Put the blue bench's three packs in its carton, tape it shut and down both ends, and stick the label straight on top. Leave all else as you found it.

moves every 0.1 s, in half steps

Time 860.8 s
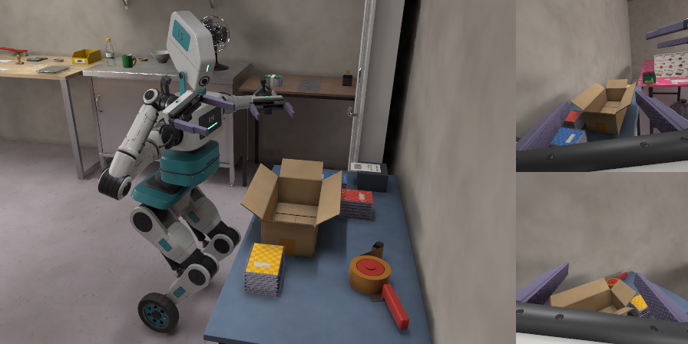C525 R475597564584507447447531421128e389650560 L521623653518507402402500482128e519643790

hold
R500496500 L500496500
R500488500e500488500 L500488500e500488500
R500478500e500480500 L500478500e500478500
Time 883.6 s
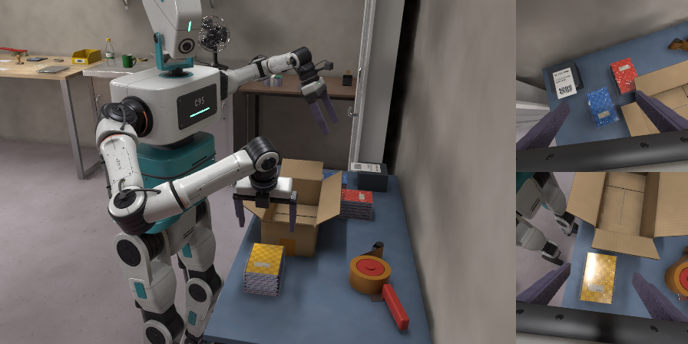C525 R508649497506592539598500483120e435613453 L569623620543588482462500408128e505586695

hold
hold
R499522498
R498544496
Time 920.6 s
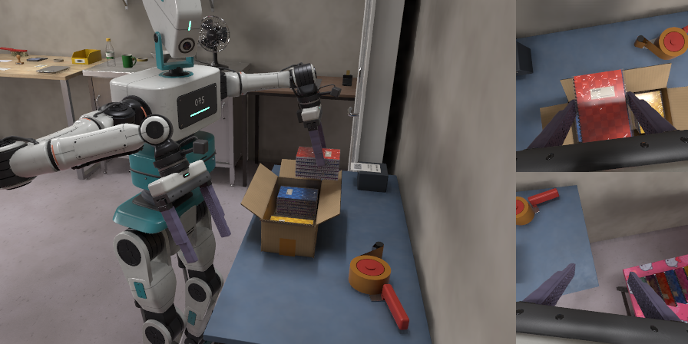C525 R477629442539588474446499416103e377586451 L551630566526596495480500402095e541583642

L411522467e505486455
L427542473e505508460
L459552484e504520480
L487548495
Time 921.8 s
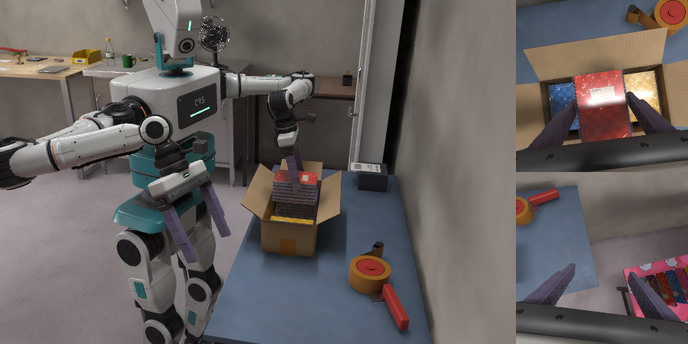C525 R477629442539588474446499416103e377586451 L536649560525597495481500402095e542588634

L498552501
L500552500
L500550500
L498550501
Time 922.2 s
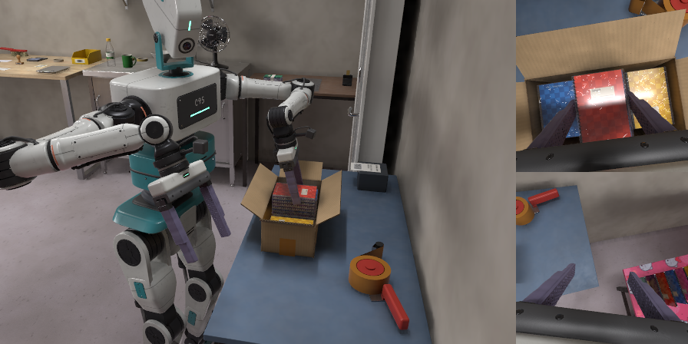C525 R477629442539588474446499416103e377586451 L536662560525597495481500402095e542595635

L498544501
L498534501
L499516498
hold
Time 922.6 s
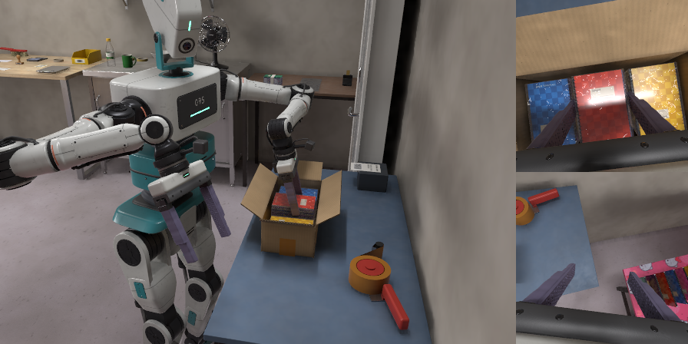C525 R477629442539588474446499416103e377586451 L535670560525597495481500402095e541599635

L500496500
hold
hold
L498500501
L498504501
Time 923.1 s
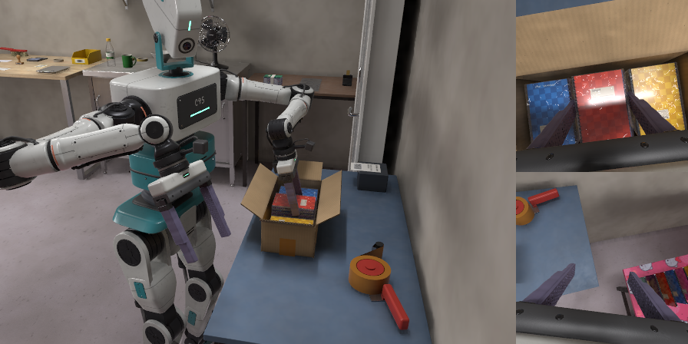C525 R477629442539588474446499416103e377586451 L535670560525597495481500402095e541599635

L500508500
L500508500
L499506498
L497506499
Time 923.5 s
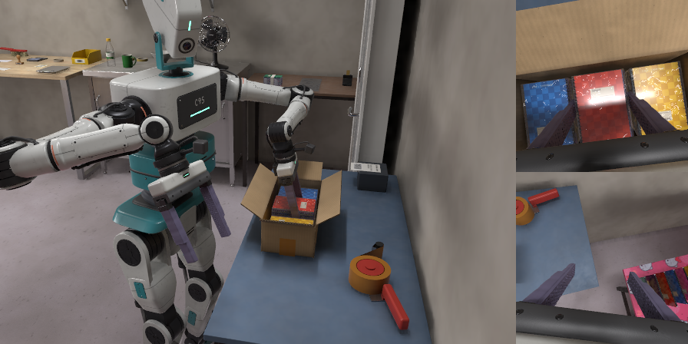C525 R477629442539588474446499416103e377586451 L536672560525597495481500402095e541600635

L498506501
L498506501
L500506500
L500508500
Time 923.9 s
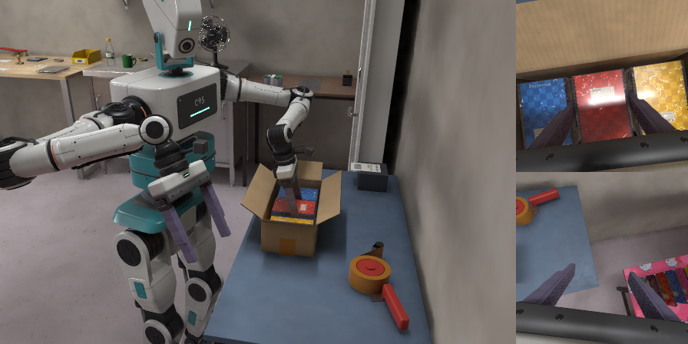C525 R477629442539588474446499416103e377586451 L536674560525597495481500402095e541601635

L500508500
L498506501
L498506501
L500506500
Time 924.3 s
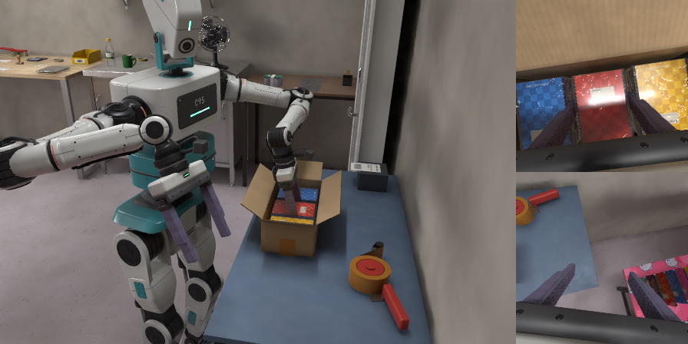C525 R477629442539588474446499416103e377586451 L535677560525597495481500402095e541603635

hold
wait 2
L500500500500500500514
hold
hold
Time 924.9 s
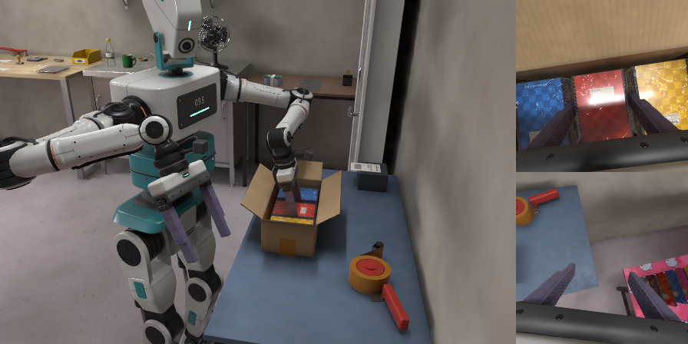C525 R476629442540588474446499416103e377586451 L536677560525597495480500402099e541603635

hold
L498502501500500500496
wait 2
L498502501500500500506
hold
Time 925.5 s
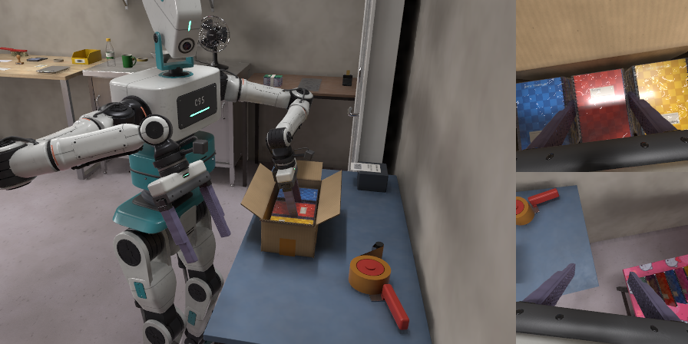C525 R476629442539588474446499416103e377586451 L535677560525597495480500402096e541603635

L500500500
hold
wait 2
L500488500
L500476500e504480498
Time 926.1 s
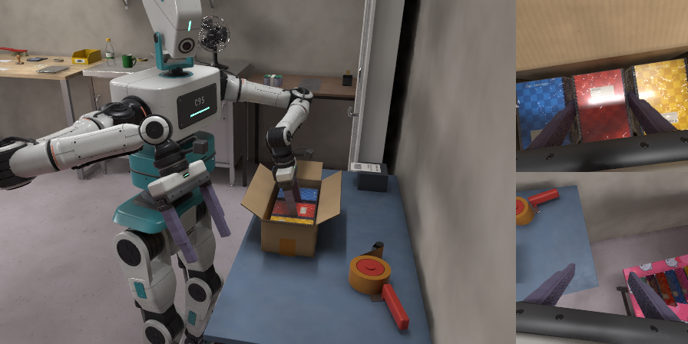C525 R477629442539588474446499416103e377586451 L535676560525597495480500402096e541603635

L502470499
L500468500
L500460500
L500450500
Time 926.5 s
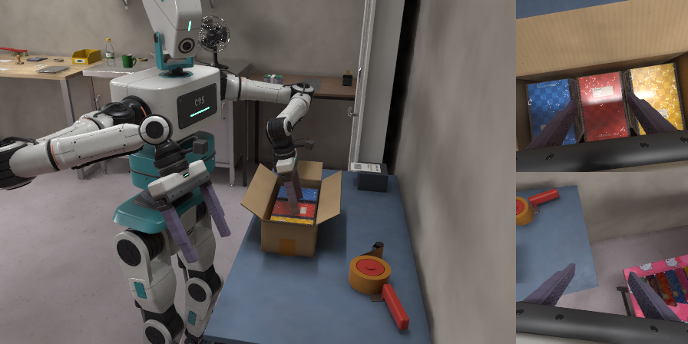C525 R477629442539588474446499416103e377586451 L535667560525597495480500402096e541598635

L500434500
L500420500
L500410500
L500410500
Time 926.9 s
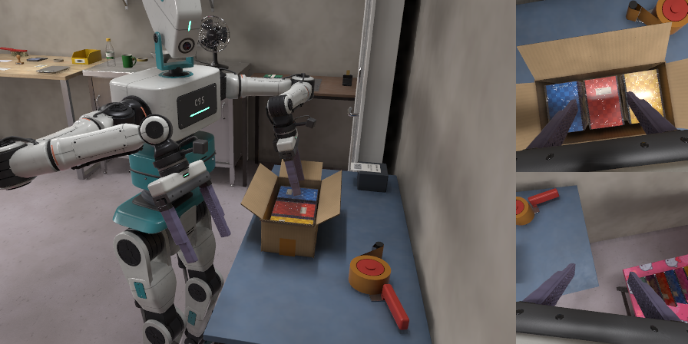C525 R476629442539588474446499416103e377586451 L535649560526597495480500402096e542590635

L500426500
L500448500
L500474500
hold
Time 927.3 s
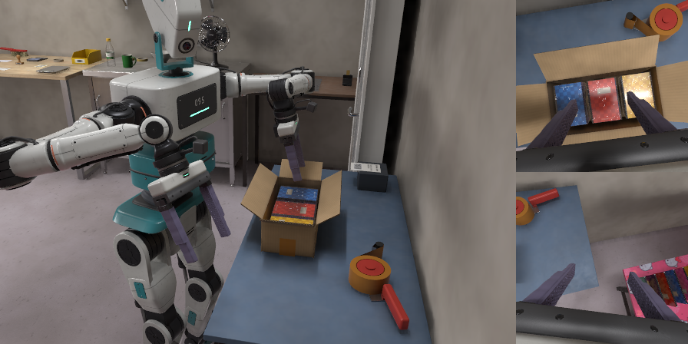C525 R476629442539588474446499416103e377586451 L535640560525597495481500402096e542584634

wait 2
R500504500 L500502500
R500512500e500512500 Le500500500
R500520500e502524499 Le500504500
R500524500e502530499 Le499512498
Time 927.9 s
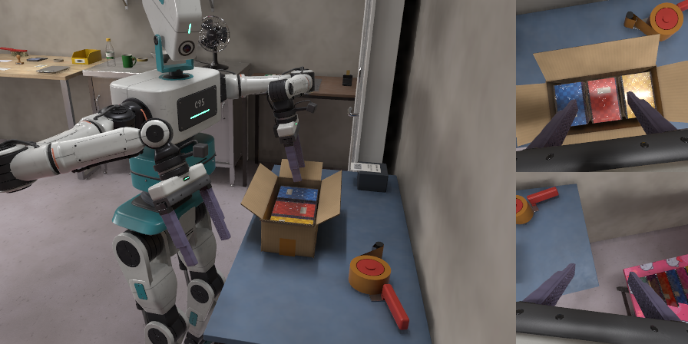C525 R476632442539588474446499416103e377588451 L535640560525597495481500402096e542585634

R500528500e500532500 Le499514498
R500534500e500534500 L500498500e498518496
R500538500e500538500 Le498518496
R500538500e500540500 Le498518496
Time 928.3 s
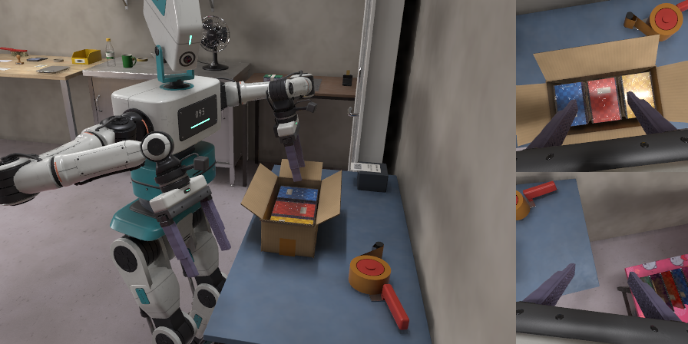C525 R477639442539588474446499416103e377596451 L535640560525597495481500402096e542589634

R500538500e500538500 L500500500e498520496
R500534500e500536500 Le498518496
R500530500e500532500 Le498516496
R500526500e500526500 Le498514496
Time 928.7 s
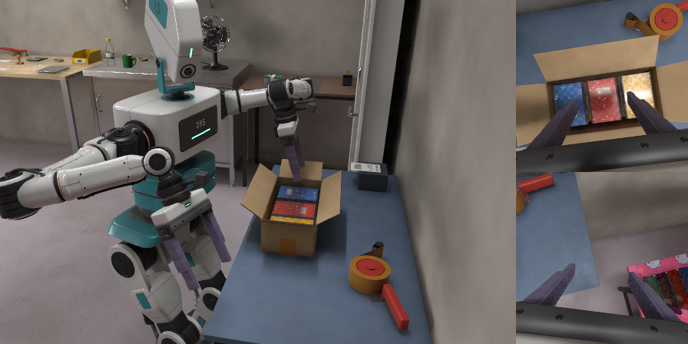C525 R476647442539588474446499416103e377604451 L535640560525597495480500402096e541593633

R500518500e500518500 L500502500
R500510500e500510500
R500504500
hold
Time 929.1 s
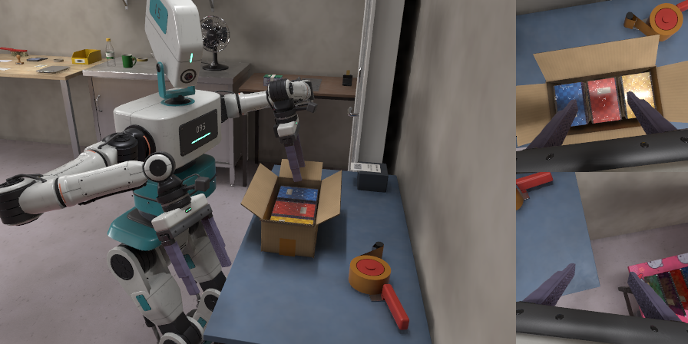C525 R476649442540588474446499416103e377607451 L535640560525597495481500402096e541594632

hold
R505478511500492500525 L502502513500508500460e497490526
R509456524501484502500 L504500527497520499460e492486548
R515450535501476502500 L508498540497528499460e491498569
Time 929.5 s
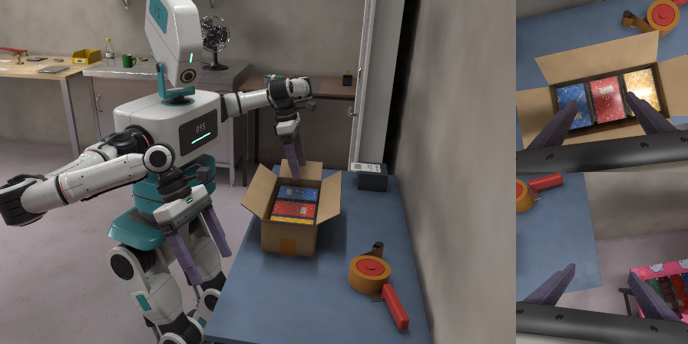C525 R478643446541588478454499411107e379606451 L536640564525596491471499404094e540592638

R517460541500468500500 L510498548497534499500
R517478541500464500500 L508496549496536497460
R515490540501464502500 L508498549496536497460
R515498540501464502500 L509498551497536499460
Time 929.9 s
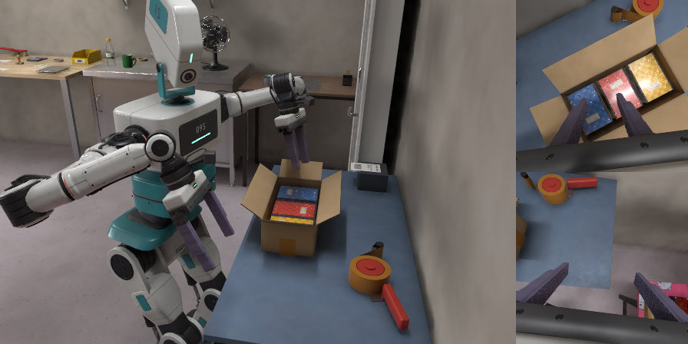C525 R481639455545589490479499402128e382606449 L538639575523596482446497416056e537596655

R515500540500464500500 L509498551497538499460
R515498540500464500500 L508498549496538497460
R515498540498464501500 L507496552496536497463
R514498538498464501500 L507496552496536497500
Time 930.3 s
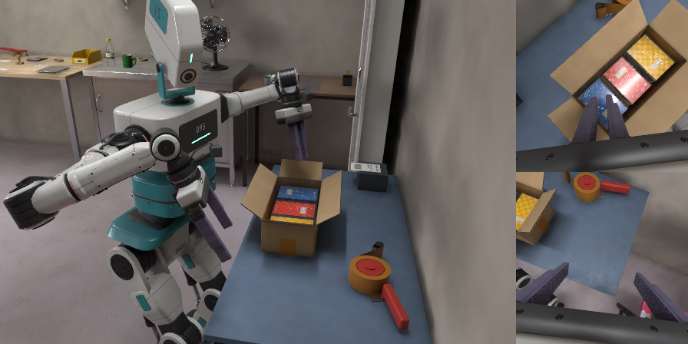C525 R485638463546589501507498400128e385607448 L540639586519594473425496434016e529601673

R512498539501464502500 L506498550496538497500
R512498539501464502500 L506498550497538499500
R514498538500464500500 L509496551497536499500
R514498538500464500500 L507498552496536497500
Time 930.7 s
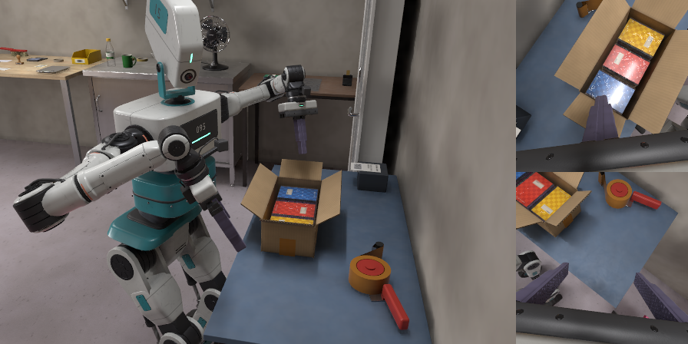C525 R487638472543589514534498406128e391607447 L542638597512593466409496458000e517604686

R512498539501464502500 L507498552496538497500
R510498540501464502500 L507496552496538497500
R512500539500464500500e537498493 L507498552496536497500
R512498539498464501500e539498494 L505498553496536497500
